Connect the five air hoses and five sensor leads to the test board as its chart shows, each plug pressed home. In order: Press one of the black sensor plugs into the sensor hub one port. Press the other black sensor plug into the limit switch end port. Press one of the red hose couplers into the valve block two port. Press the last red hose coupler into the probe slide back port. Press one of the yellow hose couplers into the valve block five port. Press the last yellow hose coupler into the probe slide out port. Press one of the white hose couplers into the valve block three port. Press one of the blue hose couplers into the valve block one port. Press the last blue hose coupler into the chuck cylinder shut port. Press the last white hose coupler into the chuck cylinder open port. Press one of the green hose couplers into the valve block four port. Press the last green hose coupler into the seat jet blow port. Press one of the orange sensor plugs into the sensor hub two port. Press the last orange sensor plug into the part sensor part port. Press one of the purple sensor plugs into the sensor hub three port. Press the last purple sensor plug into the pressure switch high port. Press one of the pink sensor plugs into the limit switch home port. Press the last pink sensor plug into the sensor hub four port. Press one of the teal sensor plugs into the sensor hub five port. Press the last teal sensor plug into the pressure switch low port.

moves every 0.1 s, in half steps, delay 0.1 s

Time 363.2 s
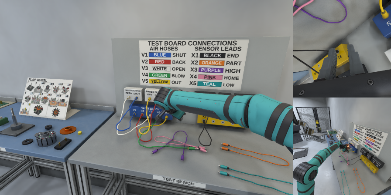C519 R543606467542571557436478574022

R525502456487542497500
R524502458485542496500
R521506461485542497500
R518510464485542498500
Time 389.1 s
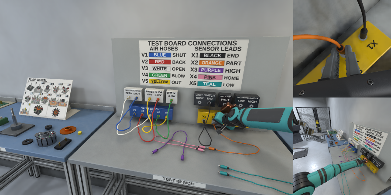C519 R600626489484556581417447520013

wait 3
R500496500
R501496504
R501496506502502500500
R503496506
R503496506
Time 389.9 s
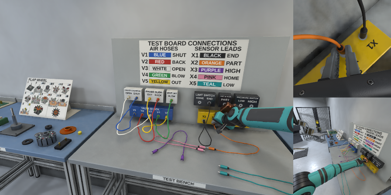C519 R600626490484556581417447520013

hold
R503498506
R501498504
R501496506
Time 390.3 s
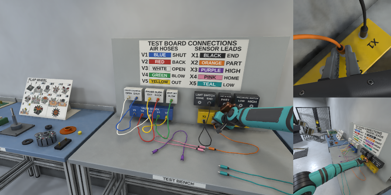C519 R600626491484556581418447520013

R501496506
R503496506
R503496507
R503496507
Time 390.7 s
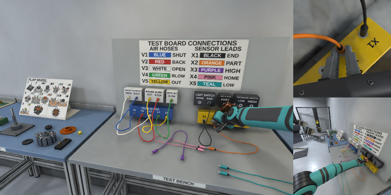C519 R601626492484556581417447520013

R503496507
R503496507
R502496510
R502496512
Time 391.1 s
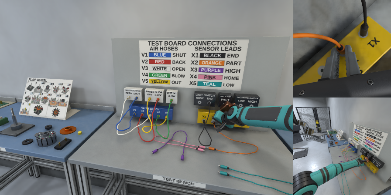C519 R601626493484557581417447520013

R502496512
R504496509
R504496509
hold
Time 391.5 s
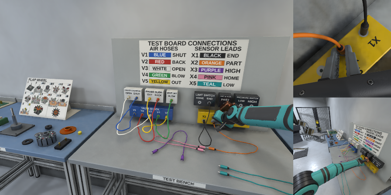C519 R601626494484557581418447521013

R502496498502500500500
hold
hold
hold
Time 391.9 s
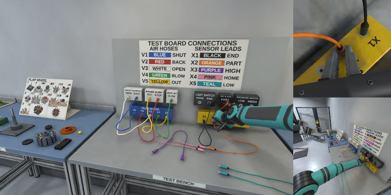C519 R601626494484556581417447520013

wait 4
R500496498
hold
R499496496
hold
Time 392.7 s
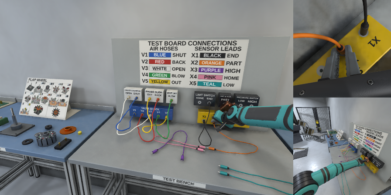C519 R601626494484556581417447520013

R501498494
hold
R500496492
hold
R502496498500500500500
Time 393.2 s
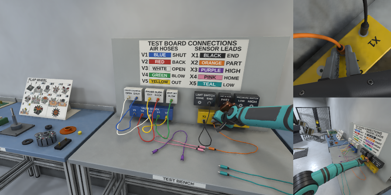C519 R601626494484556581417447520013

hold
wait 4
R502496498500500500514
hold
hold
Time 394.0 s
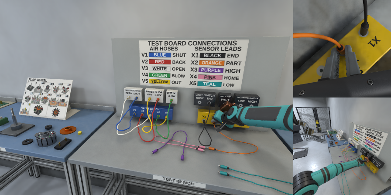C519 R601626494484556581417447520027

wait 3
R499496496
R500494492
R501488484
R505480471
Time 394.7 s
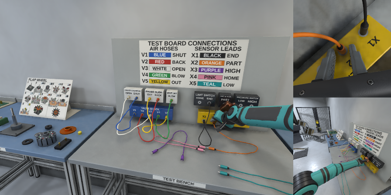C519 R601625493484556581417447520027

R507474460
R509470450
R509468450
R505476462
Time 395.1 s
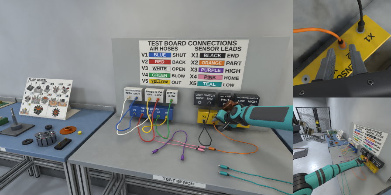C519 R602621486484556581417447520027

hold
hold
hold
hold
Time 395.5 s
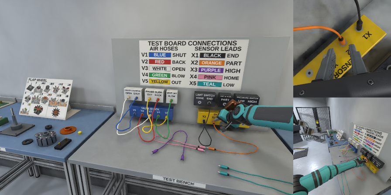C519 R603619483484556581417447520027

R502496498
hold
R503496493500498498500
R503494483499492496500
R506488468498482490500
R508484454500474486500
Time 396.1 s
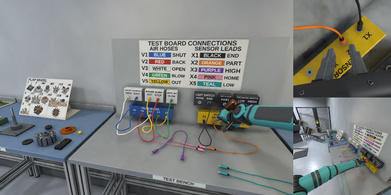C519 R603619481482557580415450517027

R508482444499468482500
R506484441500464480500
R505488444499464480500
R505490448500464482500
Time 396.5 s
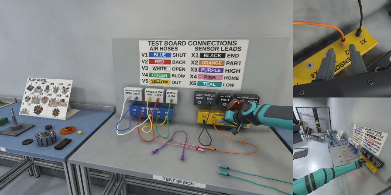C519 R604617472474559576409459501027

R499494450501464482500
R498494451502462482500
R496498455503462484500
R496504458503462486500
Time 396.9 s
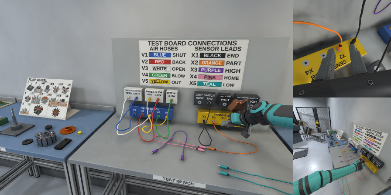C519 R604616463464562570407470479027

R495508461506462487500
R494508464507462488500
R493510466507462488500
R491514469508462488500
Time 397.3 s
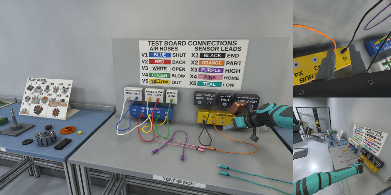C519 R603617457454563562412479457027

R493516468509460489500
R494518469509460489500
R492518471509460492500
R492518472509462492500
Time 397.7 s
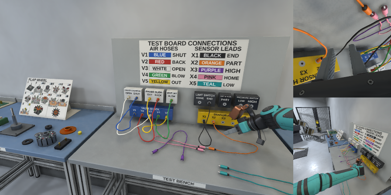C519 R602621451443563552426489434027

R491520472508462491500
R489522470507460493500
R476526473508460494500
R461530476507460495500
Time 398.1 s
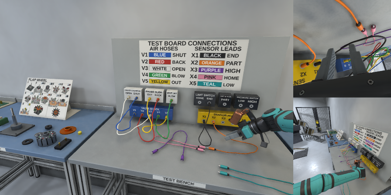C519 R600625447436564543441495419027

R448530480505462497500
R448528483504466498500
R454524486502472499500
R463518489502478499500
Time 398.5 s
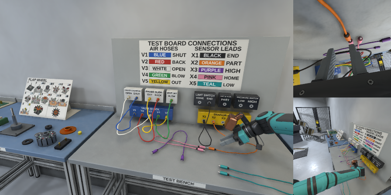C519 R592631444429564530461499408027

R474512492502486499500
hold
hold
hold
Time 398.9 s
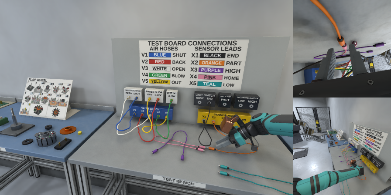C519 R588633443427564524468500405027

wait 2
R494500500
R486502502500502500500
R478508504500506500500
R474514505
R479520506500506500500
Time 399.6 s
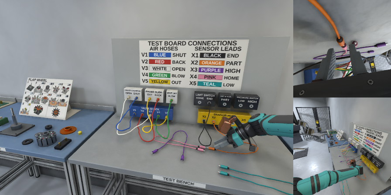C519 R585634443428564526467500406027

R485522505
R490520503
R494514500
hold
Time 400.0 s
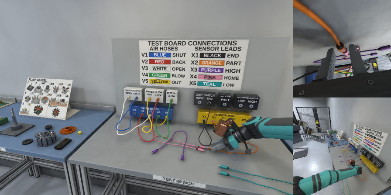C519 R582639444428564527465500406027

hold
R501498497
R501498497500500500473
hold
hold
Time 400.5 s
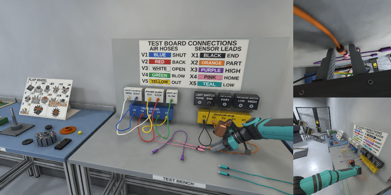C519 R582639444428564527465500406014

hold
hold
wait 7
R513494494502502499500
R526490489502504499500
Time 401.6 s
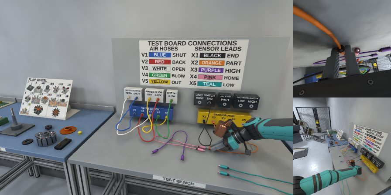C519 R582639444428564527465500406013

R544478488501512497500
R552470493499522498500
R552462498500532500500
R545458504500540500500
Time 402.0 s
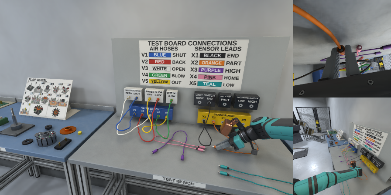C519 R590636443431565533457500410013

R536454512500544500500
R533448519500544500500
R529444524502544499500
R527442527502544499500
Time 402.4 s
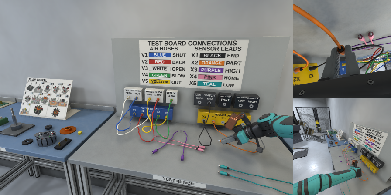C519 R597626446444565551432500426013

R524442529502544499500
R525444534500544500500
R523444537500544500500
R523444539501544498500
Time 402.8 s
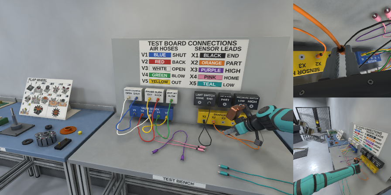C519 R601618451457565563417500444013

R520446538501544498500
R518448536503544499500
R516454535502544501500
R513456536502542501500
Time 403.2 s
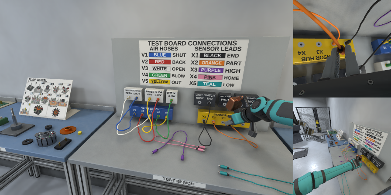C519 R605609458476565572405500469013

R511460536500542500500
R509462534501544498500
R509464535500544498500
R509464540502544500500
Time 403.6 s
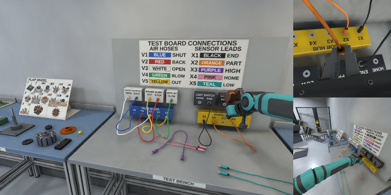C519 R606602465496565576400500494013

R514466553502542500500
R520472564502540500500
R520480561502530500500
R516488550500520500500
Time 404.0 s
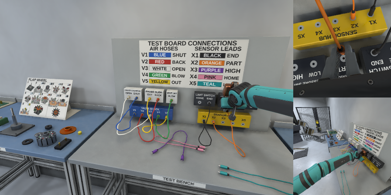C519 R609597475515565575402500519013

R512492534
R509494525500504500500
R506496519
R505496515
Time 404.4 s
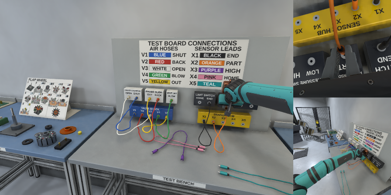C519 R611596482520565574403500526013

R505496511
R504496509
R504498509
R504498507
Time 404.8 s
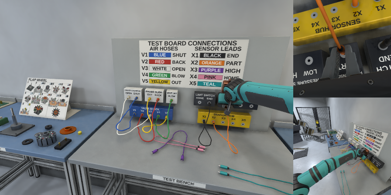C519 R612596484520565574403500526013

R503498505
hold
hold
hold
